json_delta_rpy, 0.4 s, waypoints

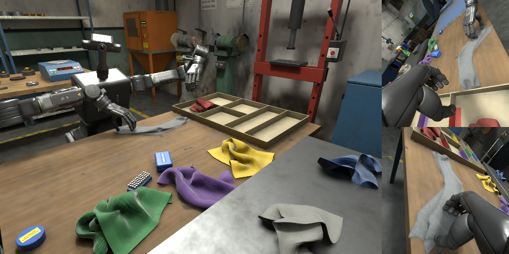R 434 -74 819, 5 6 -100, 65 75 8, 56, tips 15 11 124, 21 82 125, 4 82 125, -13 83 122, -27 85 110. L 528 298 953, 14 -13 -98, -34 93 -17, 46, tips 14 -16 124, 21 -77 125, 4 -77 125, -12 -78 122, -28 -80 109. Base. Camera 1356 -553 1272, -64 65 -42, 72 70 -2

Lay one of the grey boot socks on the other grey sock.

{"right": {"position": {"x": -5.3, "y": -2.0, "z": 3.3}, "rotation": {"roll": 0.1, "pitch": -0.3, "yaw": -1.0}, "grip": 0.64, "thumb": {"thumb_x": 1.4, "thumb_y": -3.1, "thumb_z": 1.3}, "index": {"index_x": 0.0, "index_y": 3.4, "index_z": 0.0}, "middle": {"middle_x": 0.0, "middle_y": 3.3, "middle_z": 0.0}, "ring": {"ring_x": 0.0, "ring_y": 2.0, "ring_z": 0.0}, "little": {"little_x": 0.0, "little_y": 2.0, "little_z": 0.0}}, "left": {"position": {"x": 0.6, "y": -0.2, "z": -0.2}, "thumb": {"thumb_x": 0.2, "thumb_y": -0.6, "thumb_z": 0.0}, "index": {"index_x": 0.0, "index_y": 0.1, "index_z": 0.0}, "middle": {"middle_x": 0.1, "middle_y": 0.8, "middle_z": -0.1}, "ring": {"ring_x": 0.0, "ring_y": 0.7, "ring_z": 0.0}, "little": {"little_x": 0.1, "little_y": 0.7, "little_z": 0.0}}}
